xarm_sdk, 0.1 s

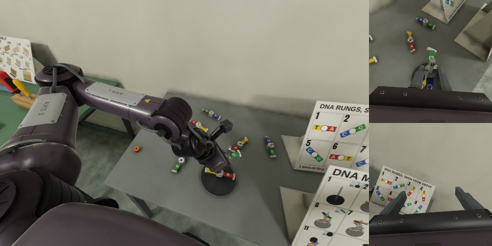R 510 -668 456, 91 36 -20, 41 -80 43, 110. L 416 22 173, 49 -45 -75, -68 -74 0, 27. Base. Head 26 47. Camera 126 32 620, 61 30 -73, 44 -90 0
right.set_servo_cartesian([509.6, -668.4, 456.0, 114.4, -61.6, 89.7])
right.set_gripper_position(850)
left.set_servo_cartesian([416.0, 22.3, 173.0, -179.8, -41.2, -42.8])
left.set_gripper_position(208)
base.move(0.0, 0.0, 0.0)
head.move(26.1, 47.0)

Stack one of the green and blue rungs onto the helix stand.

right.set_servo_cartesian([509.4, -668.3, 456.2, 114.6, -61.7, 89.5])
left.set_servo_cartesian([415.5, 22.2, 167.4, -179.8, -41.1, -42.8])
left.set_gripper_position(0)
base.move(0.0, -0.1, 0.0)
head.move(26.0, 47.0)
